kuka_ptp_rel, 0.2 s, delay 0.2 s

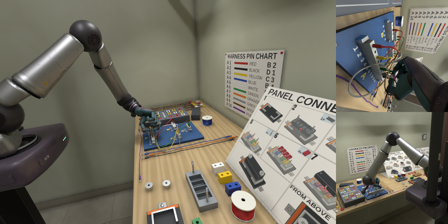R joints -27 56 26 97 -87 82 85, 487 177 67, 0 -79 -62, 100 0 0, 5, tips 18 33 106, 18 62 108, 7 44 74, -10 40 66, -21 39 60. Torso joints 663. Base. Camera 482 -495 405, 13 93 -35, 98 -18 -12

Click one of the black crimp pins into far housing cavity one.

PTP_REL {A1 5.00, A2 -5.40, A3 2.62, A4 5.01, A5 0.06, A6 -6.79, A7 -5.40}
GRIP(36.6)
SET_thumb({thumb_x -2.4, thumb_y -11.5, thumb_z 10.9})
SET_index({index_x -1.5, index_y 11.2, index_z 12.2})
